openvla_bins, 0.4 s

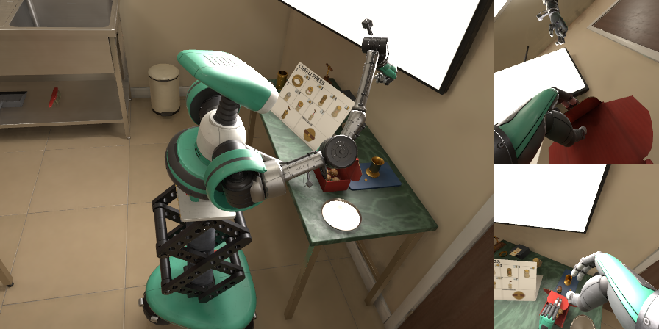R 432 -297 1256, -19 36 91, 97 -9 24, 30, tips 15 25 124, 24 69 125, 7 69 125, -10 40 66, -21 39 60. L 418 -45 1569, 97 -4 25, -15 73 67, 31, tips 15 -25 124, 24 -71 125, 7 -71 125, -10 -40 67, -22 -39 59. Base. Camera 1920, 10 -72 -68

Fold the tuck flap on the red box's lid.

128 128 128 128 128 128 78 128 128 128 128 128 128 128 128 128 128 128 128 128 128 128 104 128 120 128 128 128 75 128 128 128 128 129 128 128 128 128 128 128 128 128 128 128 128 128 128
